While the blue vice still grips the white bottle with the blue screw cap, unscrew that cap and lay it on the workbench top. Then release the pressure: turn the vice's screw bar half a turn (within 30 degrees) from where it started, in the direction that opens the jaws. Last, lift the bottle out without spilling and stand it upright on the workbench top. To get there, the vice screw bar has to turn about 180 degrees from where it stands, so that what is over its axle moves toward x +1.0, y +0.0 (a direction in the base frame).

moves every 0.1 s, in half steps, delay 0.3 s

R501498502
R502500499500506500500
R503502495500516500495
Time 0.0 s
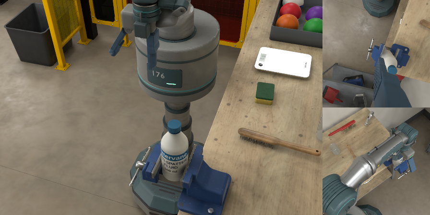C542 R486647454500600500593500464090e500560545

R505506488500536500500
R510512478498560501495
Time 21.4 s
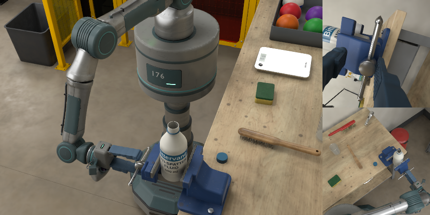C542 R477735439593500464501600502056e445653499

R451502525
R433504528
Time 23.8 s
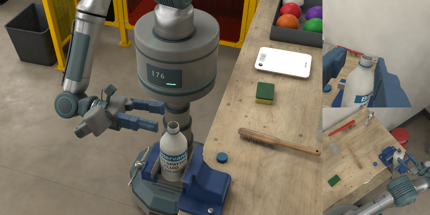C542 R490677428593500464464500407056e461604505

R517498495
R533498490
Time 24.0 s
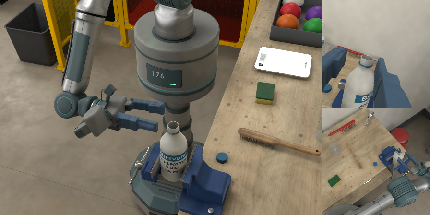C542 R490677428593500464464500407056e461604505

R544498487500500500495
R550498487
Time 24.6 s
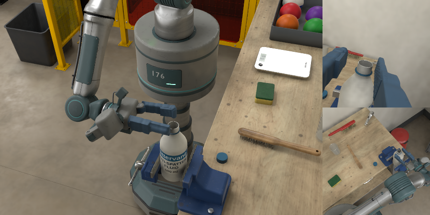C542 R502677424593500464464500407051e467604502

R506498507500500500463
hold
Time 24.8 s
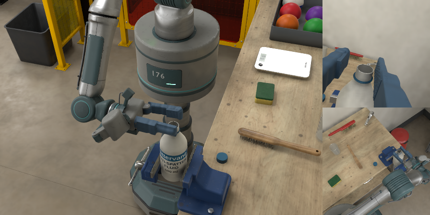C542 R504677424593500464464500407027e469603501

hold
hold
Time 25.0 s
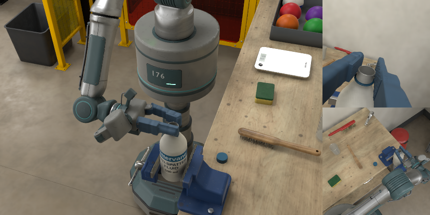C542 R504677424593500464464499407026e469603501

hold
hold
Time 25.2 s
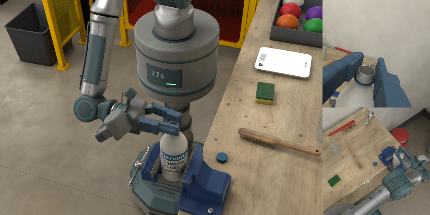C542 R504677424593500464464500407026e469603501

R501490502
R501482502
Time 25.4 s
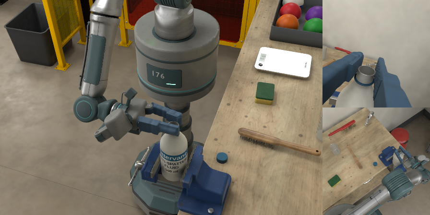C542 R504677424593500464464500407026e469603501

R501468504
R501456504
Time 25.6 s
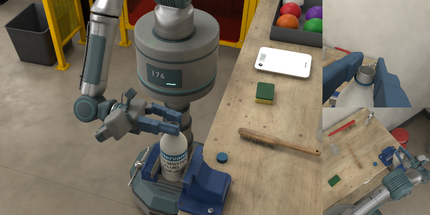C542 R504677424593500464464500407026e469603502

R501440502
R501432502
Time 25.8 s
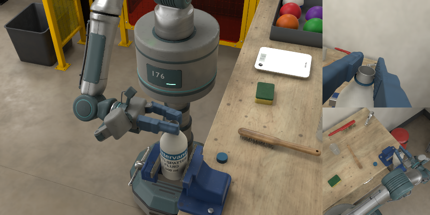C542 R504673424593500464464500407026e470601503

R501436502
R501446502
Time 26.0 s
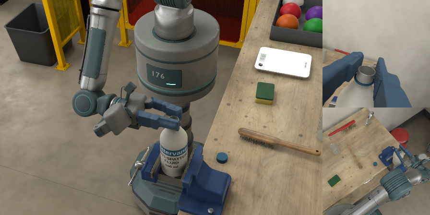C542 R504669424593500464464500407026e470598505

R501462502
R501474502
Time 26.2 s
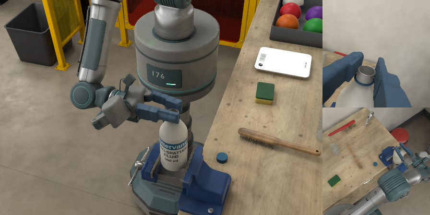C542 R504662424593500464464500407026e472594507

hold
hold
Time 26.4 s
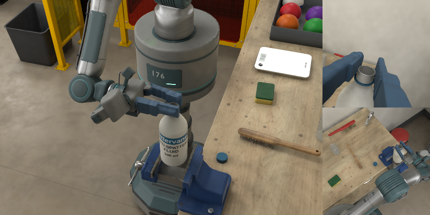C542 R504658424593500464464500407026e472591509

hold
hold
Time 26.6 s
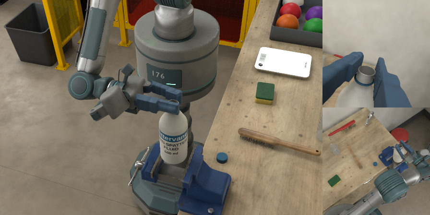C542 R504657424593500464464500407026e473591509

R508496506
R519496509
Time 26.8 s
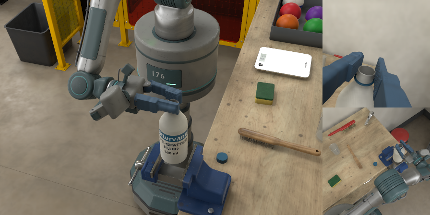C542 R504657424593500464464500407026e473591509

R538496514
R554496519
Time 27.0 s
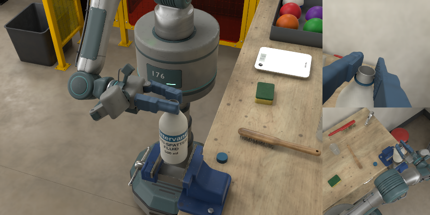C542 R504657424593500464464500407026e473591509

R573496526
R586496531
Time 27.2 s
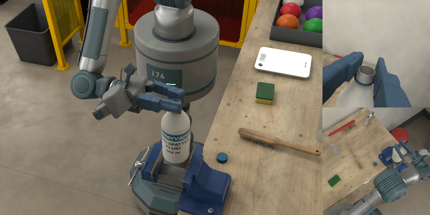C542 R508657425593500464464500407026e474589510

R598496533
R600496535502498501500
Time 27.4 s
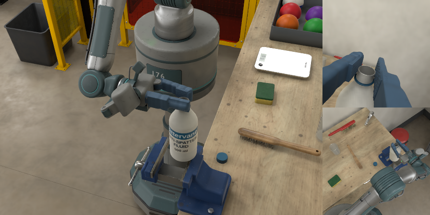C542 R517657428593499464464500407026e478587510

R601496537
R601498537
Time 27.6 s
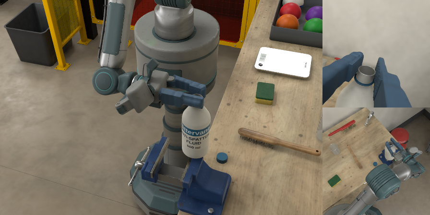C542 R527657431593499463463500407026e483584511

R601504537
R598510533
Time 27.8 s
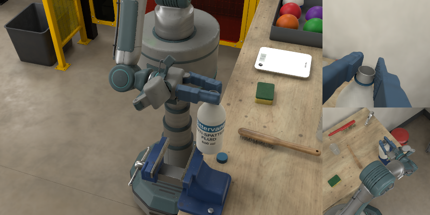C542 R535657434593500464464500407026e489582512

R587526533
R575542528
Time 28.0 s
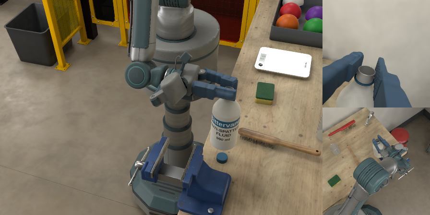C542 R548658438593500464464500407026e494580513

R557564523
R543578518
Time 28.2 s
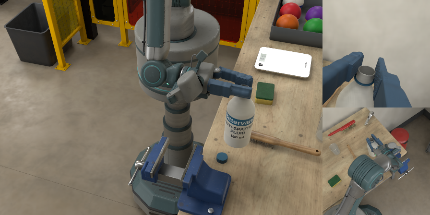C542 R555660440593500464464500407026e500580513

R527588515
R518586511
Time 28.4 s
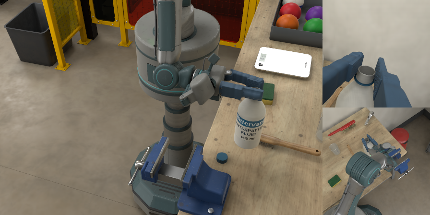C542 R562667442593500464464500407026e503583509

R509572508
R504556507
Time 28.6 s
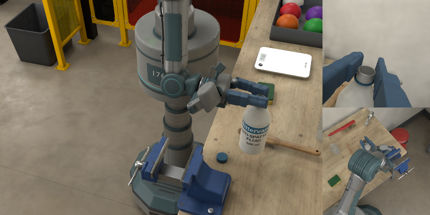C542 R566676443593499464464500407026e506589503

R502538506
R502526506
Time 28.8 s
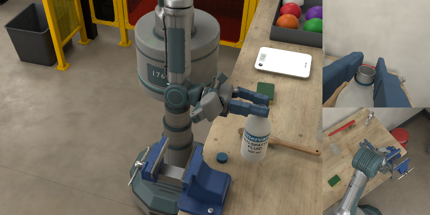C542 R567684443593499464464500407026e506596498

R501516504
R501512504
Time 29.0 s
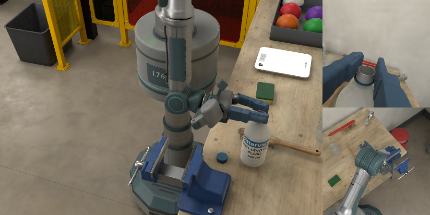C542 R567689443593499464464500407026e507599496

hold
hold
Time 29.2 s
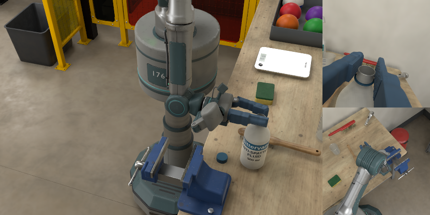C542 R567692444593500464464500407026e507601494

hold
R499500502
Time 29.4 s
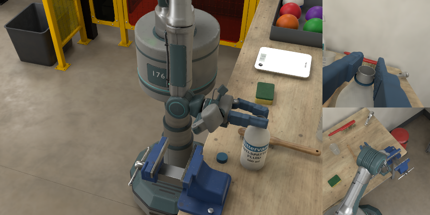C542 R568692444593500464464500407026e507602494

R499504502
R499496502
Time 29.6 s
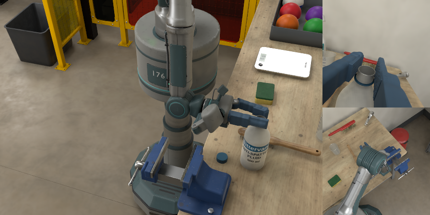C542 R568692444593500464464500407026e507602494

hold
hold
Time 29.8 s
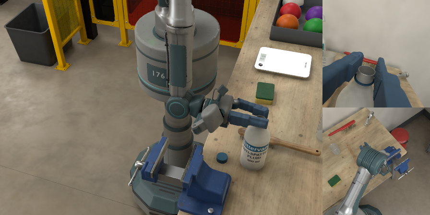C542 R568692444593499464464500407026e507602494

hold
hold
